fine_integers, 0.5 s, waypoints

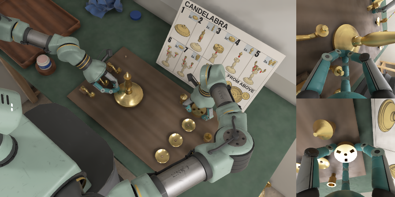R 587 -188 27, 0 0 -100, 67 -74 0, 52, tips 0 -34 146, 29 17 146, -30 17 146. L 439 115 43, 24 -68 -69, 22 -66 72, 0, tips 0 5 146, 5 -3 146, -5 -4 146. Base. Camera 73 -321 1011, 38 28 -88, 64 -77 3
58691,-18820,2737,-29283,-11285,14,5187,0,-3369,14615,2927,1675,14615,-2972,1728,14633,43943,11489,4337,23093,3832,1667,0,0,463,14560,517,-347,14561,-485,-388,14565,0,0,0

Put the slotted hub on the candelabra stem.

58690,-18923,4469,-29284,-11283,9,3732,0,-1803,14125,998,605,13860,-1085,597,13916,43951,11447,4210,23109,3834,1650,4352,0,-2378,12355,-2868,1622,11138,2888,1608,11139,-11,6,0
